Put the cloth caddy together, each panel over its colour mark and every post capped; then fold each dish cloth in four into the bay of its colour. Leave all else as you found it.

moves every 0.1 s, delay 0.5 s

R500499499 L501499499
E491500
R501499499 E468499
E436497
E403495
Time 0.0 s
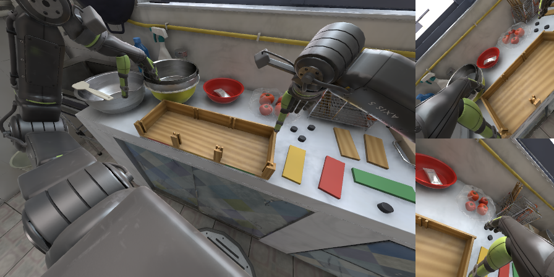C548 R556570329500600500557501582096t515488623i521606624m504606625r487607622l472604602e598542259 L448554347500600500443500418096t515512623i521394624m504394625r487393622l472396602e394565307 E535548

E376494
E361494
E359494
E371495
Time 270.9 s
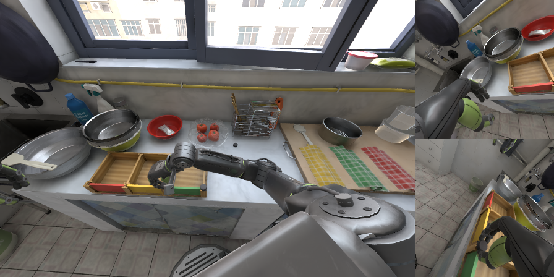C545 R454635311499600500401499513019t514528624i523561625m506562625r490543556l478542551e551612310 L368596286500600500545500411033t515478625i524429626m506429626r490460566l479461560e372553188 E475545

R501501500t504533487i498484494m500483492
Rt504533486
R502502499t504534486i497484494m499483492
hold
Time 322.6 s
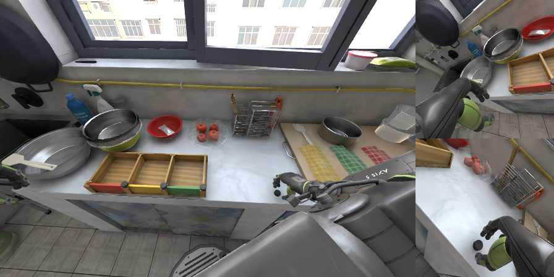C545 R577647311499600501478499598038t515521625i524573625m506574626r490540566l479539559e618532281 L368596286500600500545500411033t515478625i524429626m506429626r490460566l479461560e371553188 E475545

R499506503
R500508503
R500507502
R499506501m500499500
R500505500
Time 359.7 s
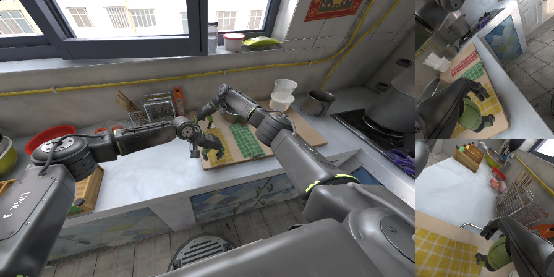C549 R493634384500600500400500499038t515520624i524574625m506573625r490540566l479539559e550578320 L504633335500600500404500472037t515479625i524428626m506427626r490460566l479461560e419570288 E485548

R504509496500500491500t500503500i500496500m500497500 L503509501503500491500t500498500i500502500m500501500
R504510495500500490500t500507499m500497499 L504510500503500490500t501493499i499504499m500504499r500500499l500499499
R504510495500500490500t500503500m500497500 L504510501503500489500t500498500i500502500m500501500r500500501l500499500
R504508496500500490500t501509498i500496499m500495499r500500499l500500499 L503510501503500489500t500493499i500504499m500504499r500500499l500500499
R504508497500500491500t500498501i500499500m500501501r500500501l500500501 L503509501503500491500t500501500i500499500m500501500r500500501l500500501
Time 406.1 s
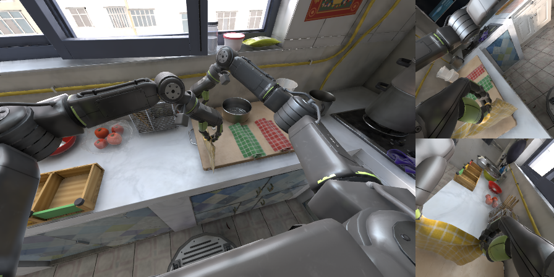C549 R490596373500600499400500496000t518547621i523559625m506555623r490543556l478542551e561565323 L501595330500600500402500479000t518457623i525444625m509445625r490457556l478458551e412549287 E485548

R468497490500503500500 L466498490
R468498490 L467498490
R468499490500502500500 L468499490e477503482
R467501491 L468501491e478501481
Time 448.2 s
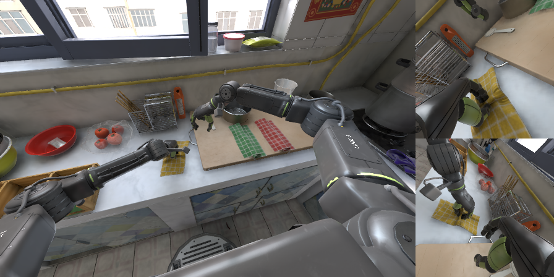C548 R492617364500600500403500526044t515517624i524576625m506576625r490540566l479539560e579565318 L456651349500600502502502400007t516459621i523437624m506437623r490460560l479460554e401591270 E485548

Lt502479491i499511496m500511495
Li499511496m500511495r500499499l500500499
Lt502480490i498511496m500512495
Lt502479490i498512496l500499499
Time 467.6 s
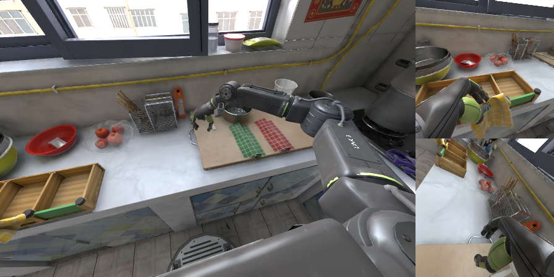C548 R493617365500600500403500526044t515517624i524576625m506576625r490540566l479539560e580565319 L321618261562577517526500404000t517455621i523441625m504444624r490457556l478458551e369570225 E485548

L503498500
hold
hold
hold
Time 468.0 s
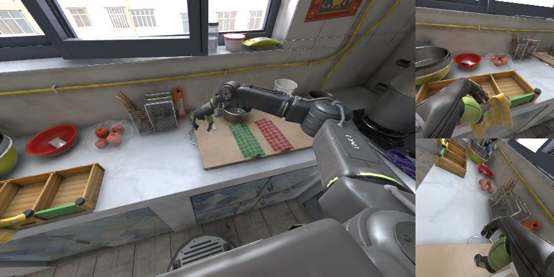C548 R493617365500600500403500526044t515517624i524576625m506576625r490540566l479539560e580565319 L321617261562577517526500404000t517455621i523441625m504444624r490457556l478458551e369570225 E485548

hold
hold
L502498499
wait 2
Re499502501 Le499502497
Le499502496
Re499502501 Le499501498
Re499501501 L502498499501500500500e499500500
hold
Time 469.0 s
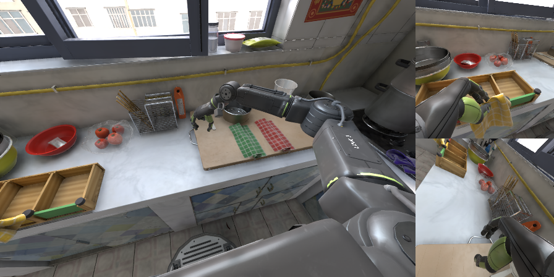C548 R493617365500600500403500526044t515517624i524576625m506576625r490540566l479539560e580565319 L321617261561577517526500404000t517455621i523441625m504444624r490457556l478458551e369570226 E485548

hold
hold
hold
hold
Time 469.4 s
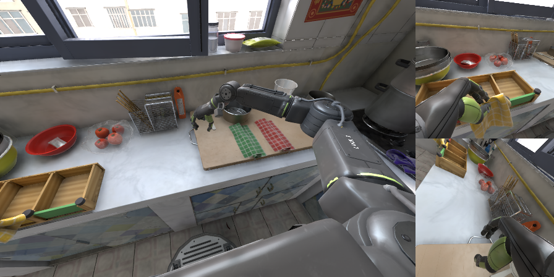C548 R493617365500600500404500526044t515517624i524576625m506576625r490540566l479539560e580565319 L321617261562577517526500403000t517455621i523441625m504444624r490457556l478458551e369570225 E485548

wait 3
L501501500499500502500e496495474
L503502501499500503500e496486453
L506501502499499506500
L508505504498499508500
L506506508498500509500
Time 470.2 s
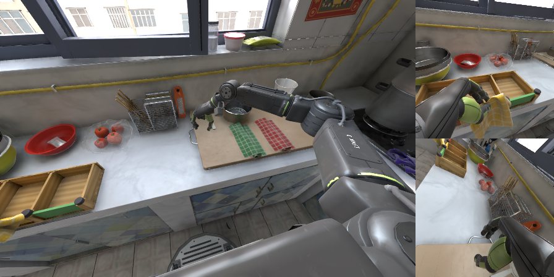C548 R493616365500600500404500526044t515517624i524576625m506576625r490540566l479539560e580564319 L321616261562577517526501403000t517455621i523441625m504444624r490457556l478458551e369569225 E485548

L504506510498500508500
L501506512499499506500
L499505514499499505500
L499504515499500504500
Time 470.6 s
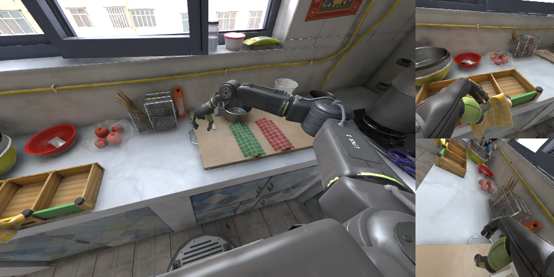C548 R493616365500600500403500526044t515517624i524576625m506576625r490540566l479539560e580564319 L322619263556582515526500403000t517455621i523441625m504444624r490457556l478458551e368563207 E485548

L500503515500500504500
L499503514500500504500
L500504514499500504500
L500504514499500504500
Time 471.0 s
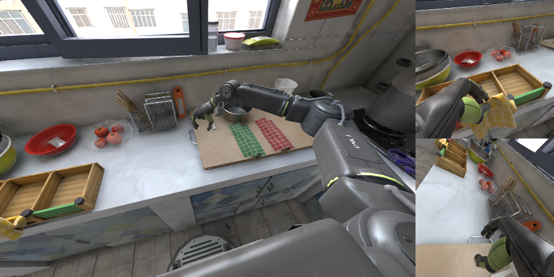C548 R493616365500600499403500526044t515517624i524576625m506576625r490540566l479539560e580564319 L322622268547587513527500404000t517455621i523441625m504444624r490457556l478458551e368561205 E485548

L499503513499500505500
L499504513499500505500
L500504512499500506500
L501505511499500506500
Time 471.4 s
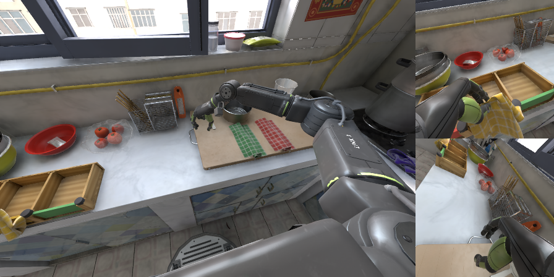C548 R493616365500600500403500526044t515517624i524576625m506576625r490540566l479539560e580564319 L321624274543589513526501403000t517455621i523441625m504444624r490457556l478458551e368563209 E485548

L501505511498500507500
L501506511498500507500
L501506511499500507500
L500506510499500508500
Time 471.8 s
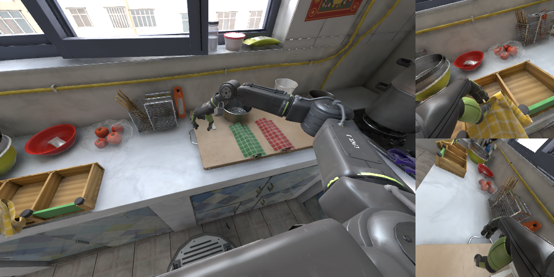C548 R493616365500600500403500526044t515517624i524576625m506576625r490540566l479539560e580564319 L320627280537592511526501403000t517455621i523441625m504444624r490457556l478458551e367565212 E485548

L500506510498500508500
L500505510498499507500
L501505510499499506500
L501505510499500506500
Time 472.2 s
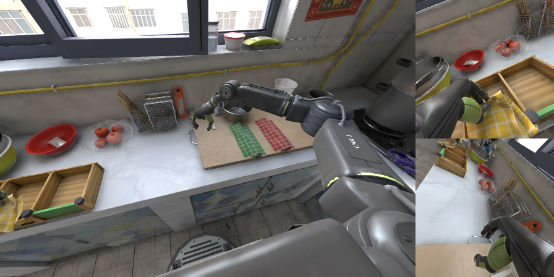C548 R493616365500600500403500526044t515517624i524576625m506576625r490540566l479539560e580564319 L320630284528596508526501403000t517455621i523441625m504444624r490457556l478458551e367565213 E485548

L501505510499500506500
L501504510499500506500
L501503510499500506500
L501503510499500505500
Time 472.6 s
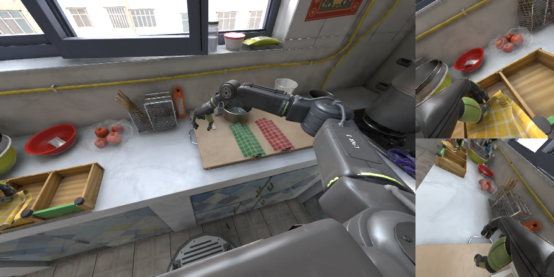C548 R493616365500600500403500526044t515517624i524576625m506576625r490540566l479539560e580564319 L319633289518598506526501404000t517455621i523441625m504444624r490457556l478458551e367565214 E485548

L500503510499500505500
L500503509499500505500
L500502508499500505500
L501501506
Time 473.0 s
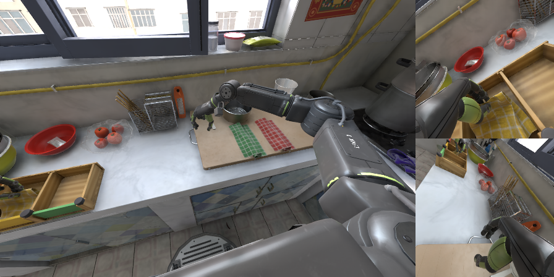C548 R493616365500600500403500526044t515517624i524576625m506576625r490540566l479539560e580564319 L318636293510599504526501403000t517455621i523441625m504444624r490457556l478458551e368566216 E485548

L501500504499500502500
hold
L501498500500500501500
hold
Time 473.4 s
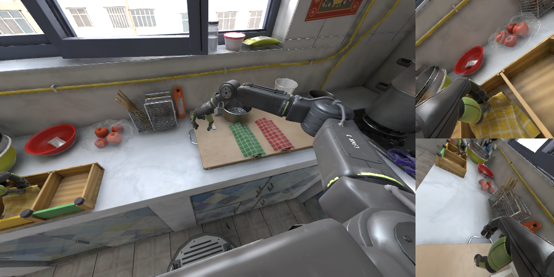C548 R493616365500600500403500526044t515517624i524576625m506576625r490540566l479539560e580564319 L317638298502600502526501403000t517455621i523441625m504444624r490457556l478458551e368568219 E485548

hold
hold
hold
L501499498
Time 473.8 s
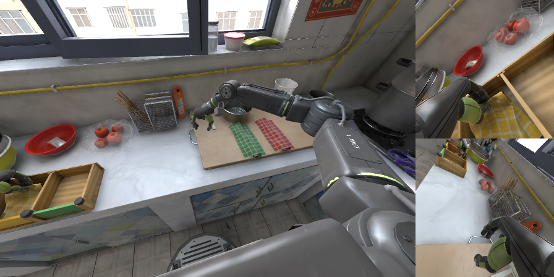C548 R493616365500600500403500526044t515517624i524576625m506576625r490540566l479539560e580564319 L317639299500600501526501403000t517455621i523441625m504444624r490457556l478458551e368568220 E485548

hold
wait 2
L501499499
L501501499
L501504499
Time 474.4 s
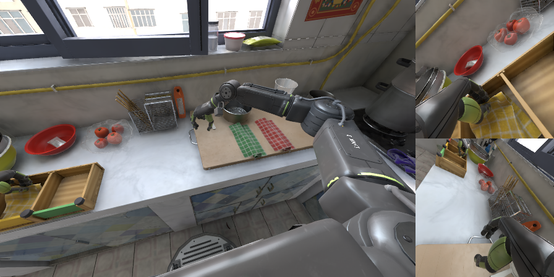C548 R493616365500600500403500526044t515517624i524576625m506576625r490540566l479539560e580564319 L317639299500600501526501403000t517455621i523441625m504444624r490457556l478458551e368568220 E485548

L500505499
L500506500
L501506500t502475487
L501504498t501482492i499514495m501510495r500501502l500501501
L501502497t499501500i500503499m502500499r500504504l501502505
L501500497t497515503i500495500m502492501r500502508
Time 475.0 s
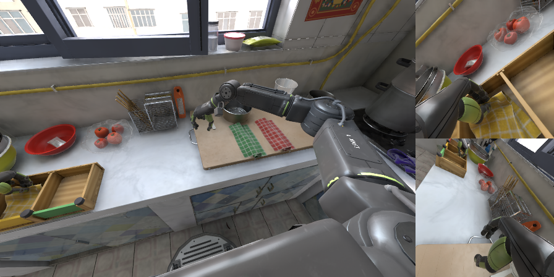C548 R493616365500600500403500526044t515517624i524576625m506576625r490540566l479539560e580564319 L317641299500600501526501403000t517455621i523441625m504444624r490457556l478458551e368569221 E485548

L502499496t497517503i500494500m502491501r500501507
L502498497t497516502i500493500m501492501l500500502
L502497498t499506500i500497500m501497500r500500502l500500502
L502493499t500501500
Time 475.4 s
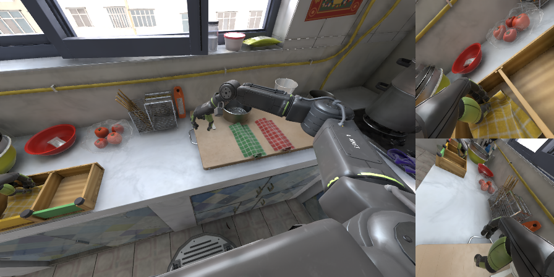C548 R493616365500600500403500526044t515517624i524576625m506576625r490540566l479539560e580564319 L317643299500600501526501403000t518456622i524441626m504444625r490458557l478459552e368570221 E485548

L501489500i500501500r500500501l500500502
L501486500
L501485500t500499500
L501484500l501501501
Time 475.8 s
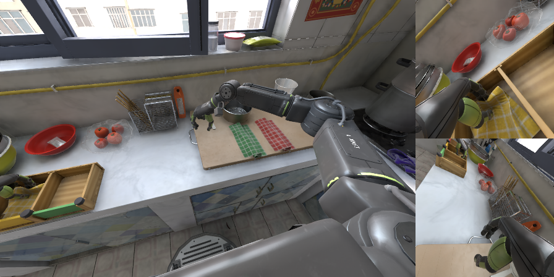C548 R493616365500600500403500526044t515517624i524576625m506576625r490540566l479539560e580564319 L317643298500600501526501403023t515473625i523435625m506434626r490460565l478460557e368570220 E485548

L501485500
L501485500
L501485500
L501485500
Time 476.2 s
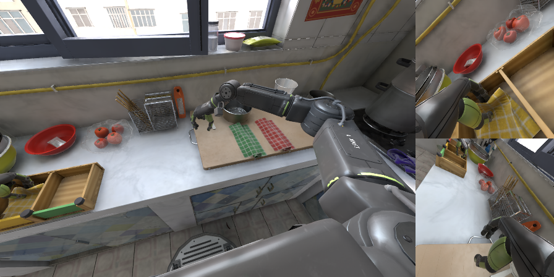C548 R493616365500600500403500526044t515517624i524576625m506576625r490540566l479539560e580564319 L317639298499600501526501403022t515472625i523435625m507434625r490460566l478460559e368568219 E485548

L502485499
L506485499500501500500
L512484498500503500500t500502500i500498500m500498500
L518483497500505500500
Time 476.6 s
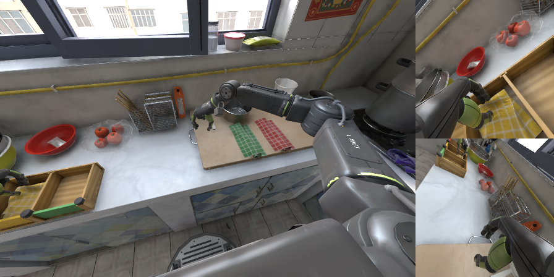C548 R493616365500600500403500526044t515517624i524576625m506576625r490540566l479539560e580564319 L317634298500600501526501403022t515472625i523435625m507434625r490460566l479461560e367566218 E485548

L523482496499506500500
L525481497499507500500
L525481497499507500500t500503500i500497500m500498500
L525481497500507499500
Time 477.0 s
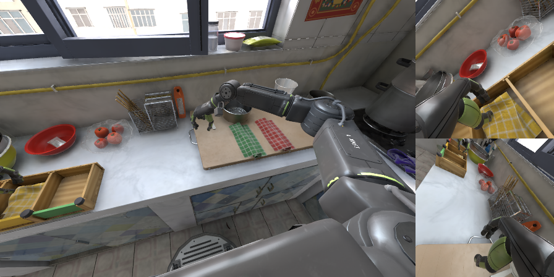C548 R493616365500600500403500526044t515517624i524576625m506576625r490540566l479539560e580564319 L318628298500600501525501403022t515472625i523435625m507434625r490460566l479461560e367563215 E485548

L526482497500507499500
L529485499500509499500
L534489501499511500500
L537492503499512500500
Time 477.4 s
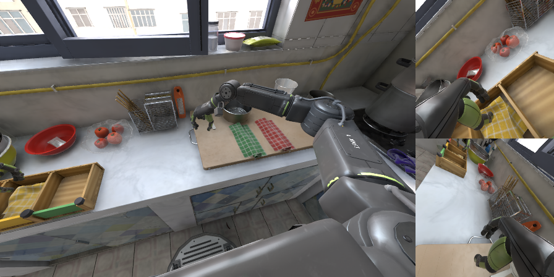C548 R493616365500600500403500526044t515517624i524576625m506576625r490540566l479539560e580564319 L328620297499600500514500401027t515474625i523433625m507432625r490460566l479461560e367560208 E485548

L539493505500513500500t501503500i500497500m499496500
L540493505500513499500
L540492505500513499500m500497500
L540492504500513500500t500501500
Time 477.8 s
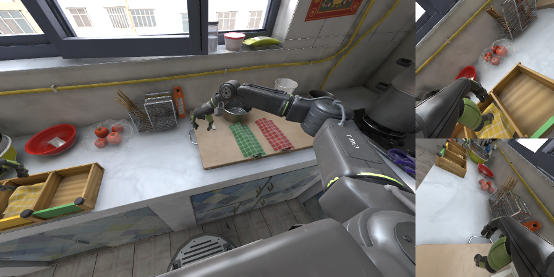C548 R493616365500600500403500526044t515517624i524576625m506576625r490540566l479539560e580564319 L339614297500600500503500400030t514476625i523430625m507431625r490460566l479461560e368557204 E485548

L540492504500513500500
L540493504500513500500
L539494504500513499500
L531495503500511499500
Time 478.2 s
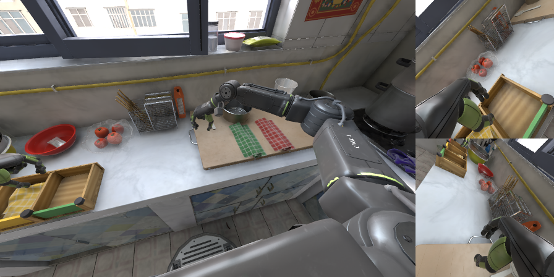C548 R493616365500600500403500526044t515517624i524576625m506576625r490540566l479539560e579564319 L355612299500600499485499401036t515479625i523428625m506427625r490460566l479461560e368557203 E485548

L522495502500507500500
L513497501500504500500
hold
L501499499
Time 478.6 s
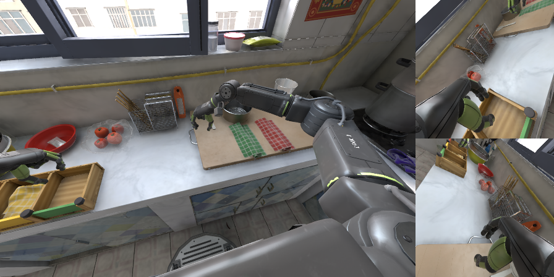C548 R493616365500600500403500526044t515517624i524576625m506576625r490540566l479539560e579564319 L372609301499600499466499406037t515479625i523427625m507427625r490460566l479461560e367558205 E485548

hold
B500499500
B502492499
B504479498
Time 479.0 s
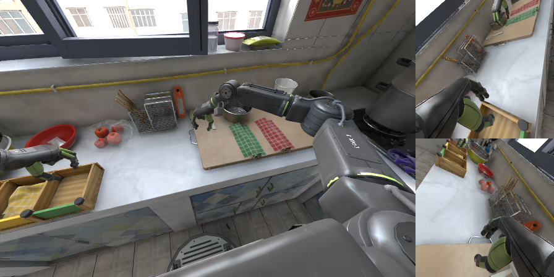C548 R493616365500600500403500526044t515517624i524576625m506576625r490540566l479539560e579564319 L380608302500600499457499410037t515479625i523427625m507427625r490460566l479461560e367558207 E485548

B507465497
B510453497
B512445496
L503498500 B512443495
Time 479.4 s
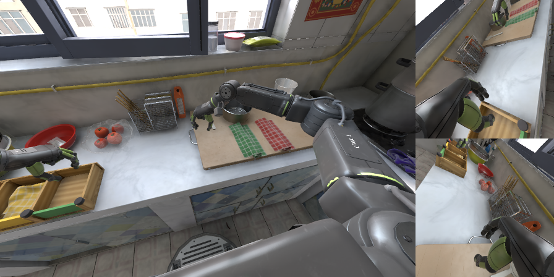C548 R493616365500600500403500526044t515517624i524576625m506576625r490540566l479539560e580564319 L380608302500600499457500410037t515479625i523427625m507427625r490460566l479461560e368558207 E485548

B511445495
B510452497
B508463498
B505476498
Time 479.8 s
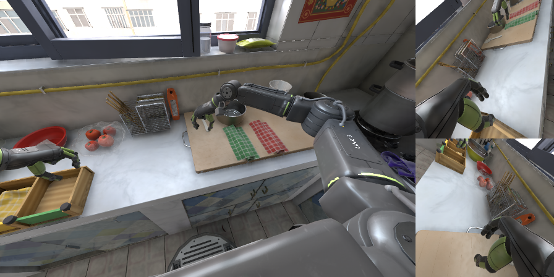C548 R494616365500600500404500526044t515517624i524576625m506576625r490540566l479539560e584565321 L381608303500600499457499410037t515479625i523427625m507427625r490460566l479461560e371558210 E485548

hold
hold
hold
hold
